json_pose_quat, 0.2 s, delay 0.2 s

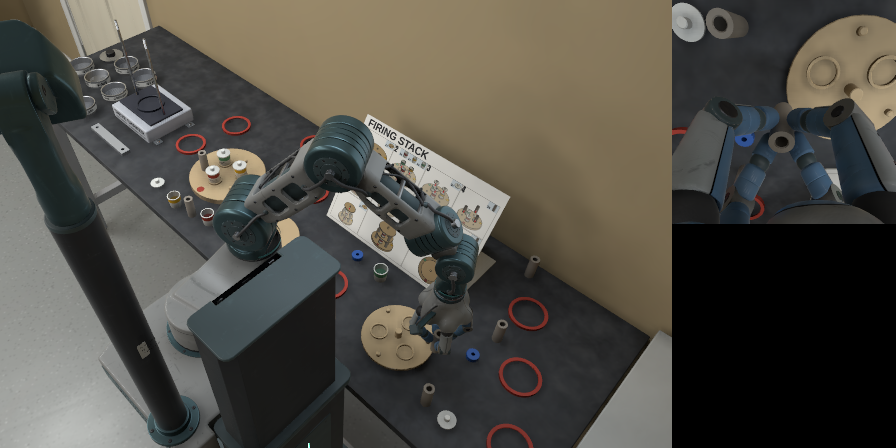R -263 -343 852, -1 0 -100, 70 -72 0, 17, tips 0 -20 157, 17 0 157, 0 16 157, -19 0 157. Base. Camera -548 265 1907, 47 -48 -74, -72 -70 0
{"arm": {"position": [-0.263, -0.343, 0.852], "rotation": [0.000, 0.926, 0.377, -0.003], "gripper": 0.017, "thumb": [0.000, -0.020, 0.157], "index": [0.017, 0.000, 0.157], "middle": [0.000, 0.016, 0.157], "ring": [-0.019, 0.000, 0.157]}, "base": [0.000, 0.000, 0.000]}

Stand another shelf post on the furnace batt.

{"arm": {"position": [-0.159, -0.357, 0.861], "rotation": [-0.001, 0.938, 0.347, -0.002], "gripper": 0.002, "thumb": [0.000, -0.012, 0.153], "index": [0.006, 0.000, 0.152], "middle": [0.000, 0.002, 0.151], "ring": [-0.007, 0.000, 0.151]}}
